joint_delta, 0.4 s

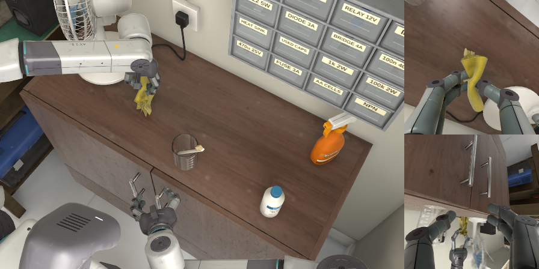R joints 90 25 -123 134 -6 -67 -4, 406 110 827, 57 59 -57, -77 63 -13, 55, tips 0 -37 145, 12 36 146, -12 36 147. L joints 124 49 -116 100 102 -79 -17, 643 303 893, -1 1 -100, -46 89 1, 0, tips 0 8 143, 12 -7 145, -12 -7 145. Torso joints 170. Camera 118 -215 1950, 41 25 -88, 53 -85 1

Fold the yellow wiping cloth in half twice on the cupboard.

R501500501502501498499501t500500500i500501500m500501500 L496451497441521509804501t500498499i500502499m500503499 T499
